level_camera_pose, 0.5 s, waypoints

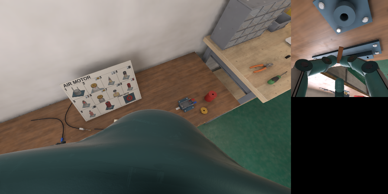R -474 783 -68, -12 86 -50, 85 -17 -51, 30, tips 0 -14 152, 8 5 153, -39 23 153. Base. Camera 840, 0 90 44, 100 0 0
R382696233488586450585483449030t500500500i500500500m500500500 B500500500

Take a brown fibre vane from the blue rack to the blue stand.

R380697238476577441578479441015t500503500i496498498
